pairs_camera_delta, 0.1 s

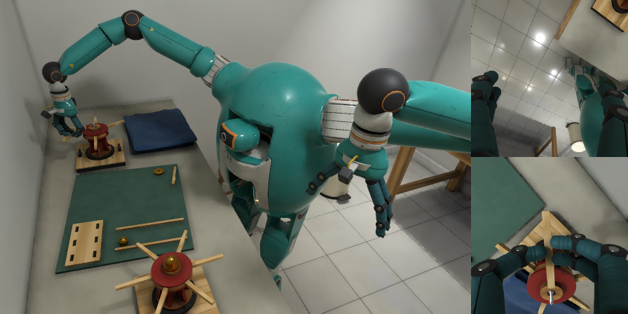R -591 -76 1181, -5 83 56, -92 -26 30, 4, tips 0 -12 129, 12 9 131, -12 10 130. L 212 95 627, -4 82 57, -75 -40 53, 126, tips 0 75 145, 12 -74 147, -12 -74 147. Base. Camera 792, 4 -82 -57

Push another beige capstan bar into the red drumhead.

R: position x=-18 y=+9 z=+8 rotation rx=-0.6 ry=+7.1 rz=+4.9 grip=-4 thumb thumb_x=+0 thumb_y=+7 thumb_z=-5 index index_x=+0 index_y=-7 index_z=-4 middle middle_x=+0 middle_y=-6 middle_z=-4 | L: position x=+0 y=+0 z=+1 rotation rx=+0.1 ry=+0.0 rz=+0.0 | base forward=+0 left=+0 turn_left=+0.0
